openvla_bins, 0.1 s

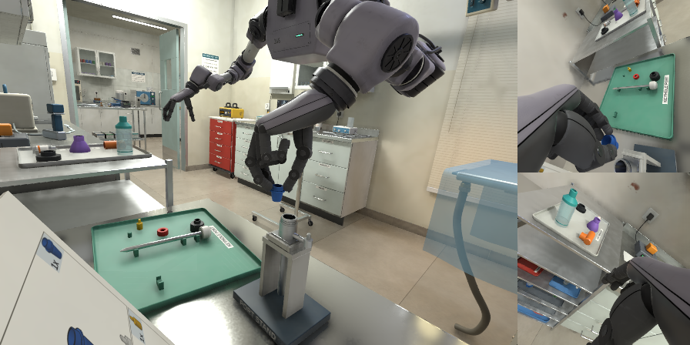R -350 -240 1158, -7 97 25, -82 9 -57, 96, tips 15 -12 123, 26 105 124, 5 106 125, -16 106 122, -40 102 103. L 29 14 395, -8 97 22, 97 12 -19, 13, tips 15 -32 124, 22 -59 125, 5 -60 125, -12 -41 61, -27 -39 55. Base. Camera 327, 7 -96 -26

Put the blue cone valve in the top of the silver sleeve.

128 128 128 128 128 128 255 128 128 128 128 128 128 128 128 128 128 128 128 128 128 128 133 131 124 127 127 128 0 128 128 128 128 128 128 128 128 128 128 128 128 128 128 128 128 128 128
